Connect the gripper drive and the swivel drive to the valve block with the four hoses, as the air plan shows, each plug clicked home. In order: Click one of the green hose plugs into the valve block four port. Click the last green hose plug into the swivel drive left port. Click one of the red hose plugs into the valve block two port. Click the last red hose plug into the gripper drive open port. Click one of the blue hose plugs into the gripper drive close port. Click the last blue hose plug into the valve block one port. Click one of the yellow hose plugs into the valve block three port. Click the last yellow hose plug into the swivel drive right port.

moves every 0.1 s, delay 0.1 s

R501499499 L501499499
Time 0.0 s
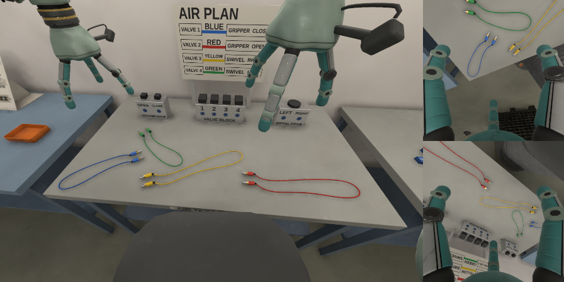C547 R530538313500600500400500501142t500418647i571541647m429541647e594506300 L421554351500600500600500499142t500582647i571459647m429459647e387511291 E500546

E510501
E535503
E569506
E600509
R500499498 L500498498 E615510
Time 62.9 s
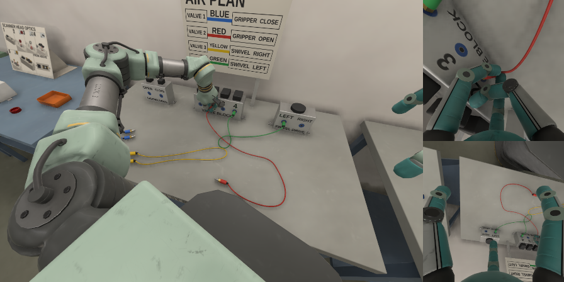C549 R574538280500600500420500560142t500418647i571541647m429541647e618505232 L497619404511595531469533411019t500472602i508509641m491509643e431545353 E536549

L497499489
L496499487
L497499487i493492500
L498499490i488492498
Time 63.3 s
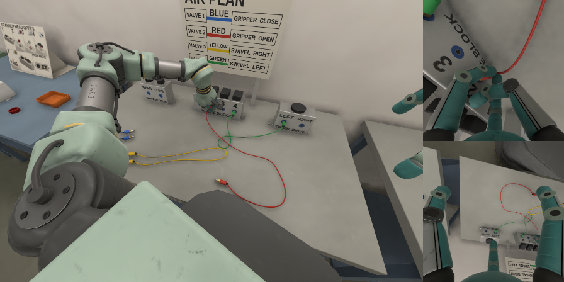C550 R574538279500600500420500560142t500418647i571541647m429541647e618505231 L496619400511594532469534411014t500472603i508499644m492499646e428545351 E536549

Lt500500498i483494496
Li482495495
Li481498492
Li479502488
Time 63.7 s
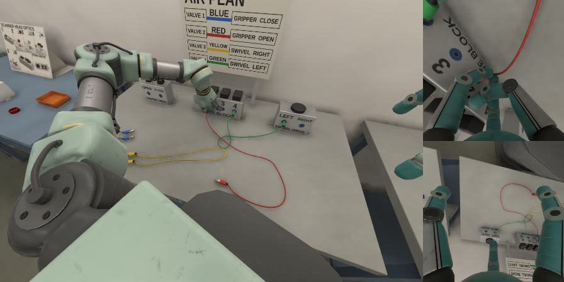C550 R574538279500600500420500560142t500418647i571541647m429541647e618505231 L495619399511594532469534411016t500472601i505494647m490494648e427545351 E536549

hold
Lt500500501i508495500m492495500
hold
Lt500500502i508495500m492495499
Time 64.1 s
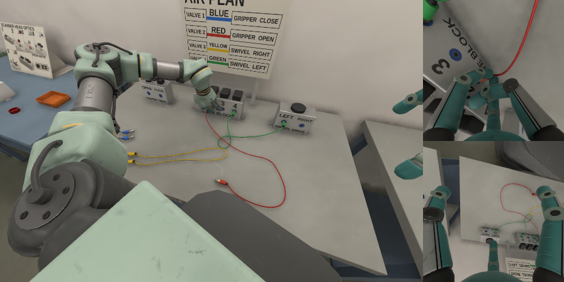C550 R574538279500600500420500560142t500418647i571541647m429541647e617505231 L495619399511594532469534411020t500472601i507493645m487493648e427545351 E536549

Lt500500501i509496499m496498500
Li506498500m501500500
Lt500500498i503500501m502501500
Lm502501499
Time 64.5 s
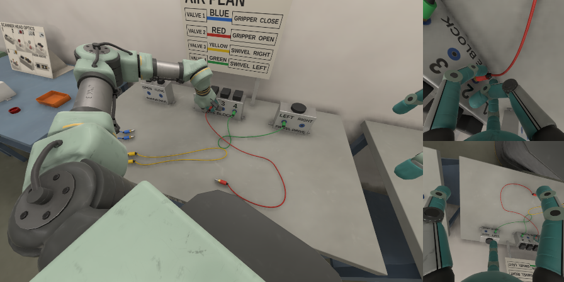C550 R574538279500600500420500560142t500418647i571541647m429541647e618505231 L495619399511594532469534411030t500472602i517489646m483490648e427545351 E536549

Li500502501
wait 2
L500495497t500500501
L499491495t500500502
L497484490
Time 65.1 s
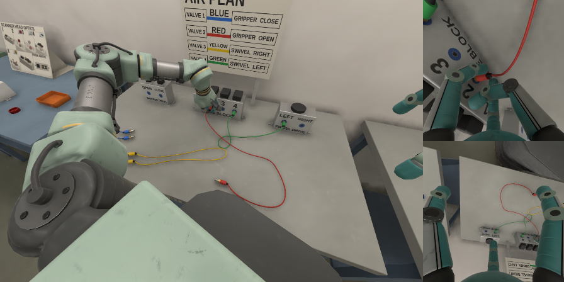C550 R574538279500600500420500560142t500418647i571541647m429541647e618505231 L495619398511594532469534411028t500472601i517490647m484491647e427544350 E536549

L495478483
L494473471500497500500
L495472460500493500500
L499477448500486500500
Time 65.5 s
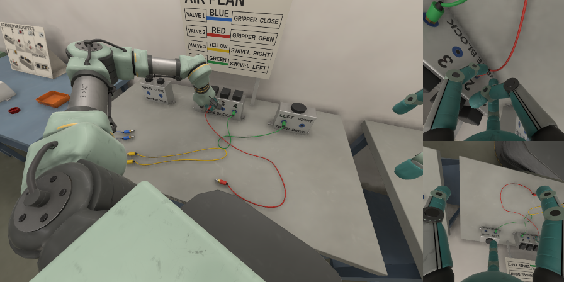C550 R574538279500600500420500560142t500418647i571541647m429541647e618505231 L494614394511594532470534411028t500472602i517490647m484491647e424542349 E536549

L505483440500479500500
L511492434500471501500
L517497431500466501500
L521500429500463501500
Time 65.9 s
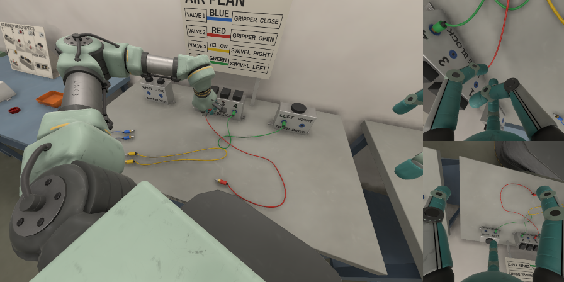C550 R574538279500600500420500560142t500418647i571541647m429541647e618505231 L495608375503594534492534406028t500472602i517490647m484491647e426538350 E536549

L522501429500461500500
L522500430500460500500
L521500430500460500500
L521500430500460500500
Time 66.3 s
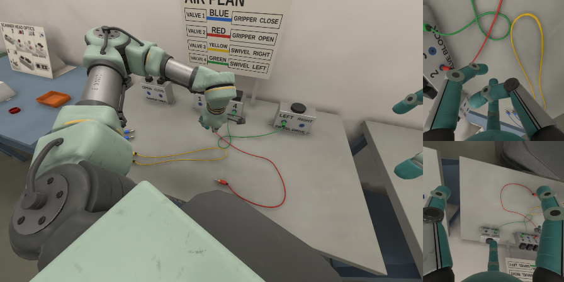C550 R574538279500600500420500560142t500418647i571541647m429541647e617505231 L501608353489594533530534411028t500472602i517490647m484491647e445537354 E536549

L521500431500460500500
L521502432500460500500
L520505433500461500500
L519511438500463500500
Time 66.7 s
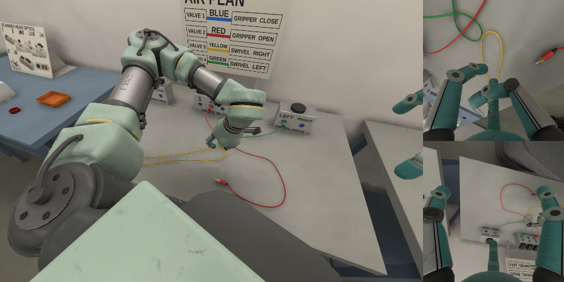C550 R574538279500600500420500560142t500418647i571541647m429541647e617505231 L507609334478594526561535429028t500472602i517490647m484491647e462539356 E536549

L516517444499467500500
L513521456499473500500
L508523467499480500500
L505521480500488499500
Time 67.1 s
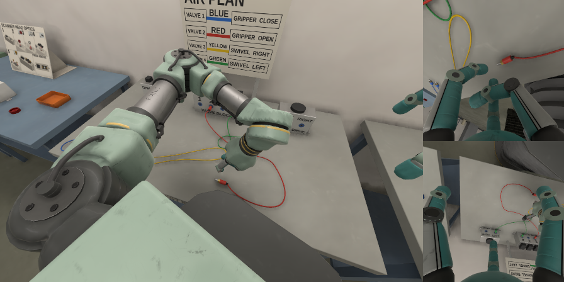C550 R574538279500600500420500560142t500418647i571541647m429541647e617505231 L512614314469594515584535458028t500472602i517490647m484491647e482553353 E536549

L502517490
L500510496
hold
L499501499500500500500
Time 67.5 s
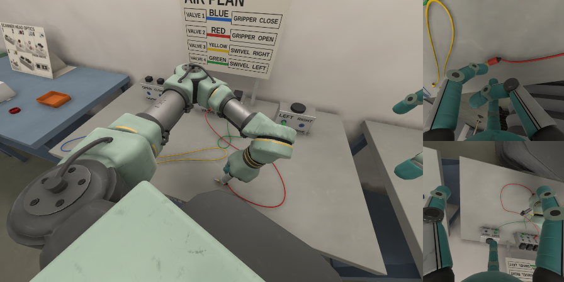C550 R574538279500600500420500560142t500418647i571541647m429541647e617505231 L514620311468594513587534465028t500472602i517490647m484491647e484558352 E536549

hold
hold
hold
hold
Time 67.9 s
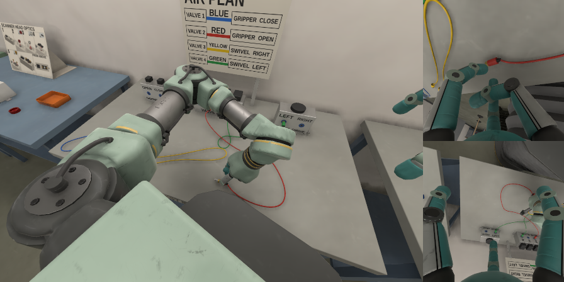C550 R574538279500600500420500560142t500418647i571541647m429541647e617505231 L513620311468594513587534465028t500472602i517490647m484491647e484558352 E536549

hold
L499499500
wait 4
L499504500
L499510499
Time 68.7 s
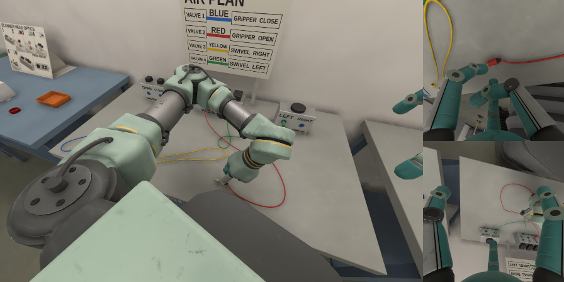C550 R574538279500600500420500560142t500418647i571541647m429541647e617505231 L513620311468594513587534465028t500472602i517490647m484491647e483558353 E536549

L498517499
L498520499
L498520499
L499518500
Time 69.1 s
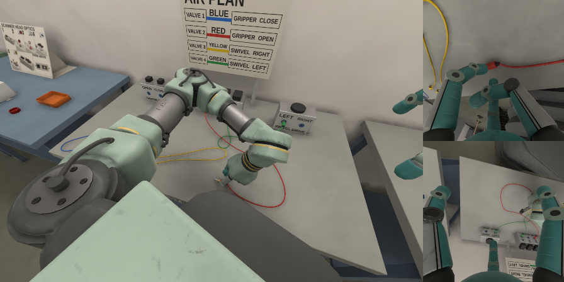C550 R574538279500600500420500560142t500418647i571541647m429541647e617505231 L513625311468594513587534465028t500472602i517490647m484491647e483562352 E536549

L500514500
L499510499
L500505499
hold
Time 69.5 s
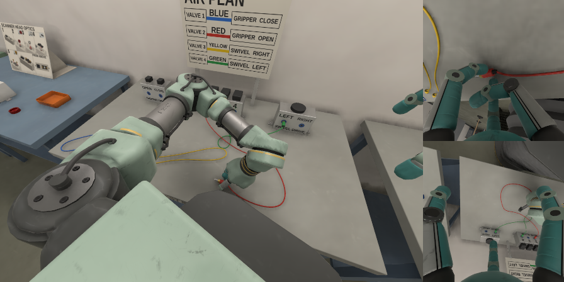C550 R574538279500600500420500560142t500418647i571541647m429541647e617505231 L513630311468594513587534465028t500472602i517490647m484491647e483565352 E536549

hold
hold
hold
hold
Li487508495m514508493
